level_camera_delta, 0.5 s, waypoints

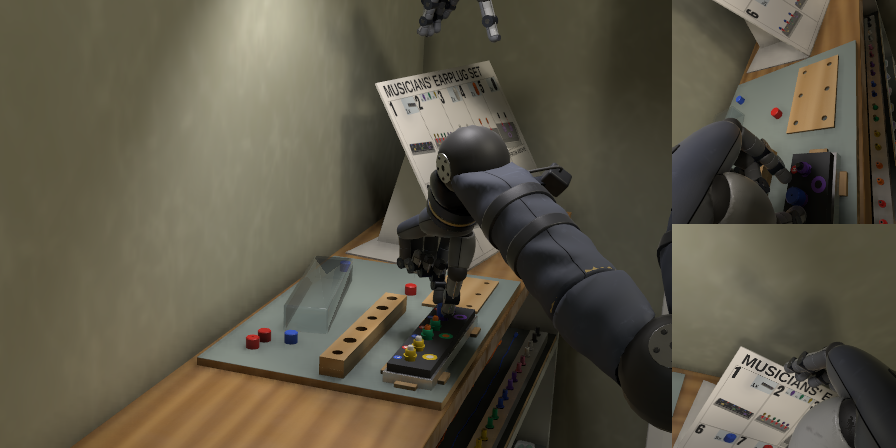R 174 102 1406, 0 100 0, -74 0 68, 96, tips 15 -12 123, 21 106 124, 4 106 125, -13 107 122, -28 104 102. L 136 390 1098, -1 100 5, 19 5 -98, 12, tips 15 -28 124, 15 -66 126, 6 -43 73, -9 -40 65, -21 -39 59. Camera 446, 1 27 96, 100 -3 0

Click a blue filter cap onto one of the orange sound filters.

R500500501 L492480518500500500501t500500500i500500500m500500500r500500501l500500501
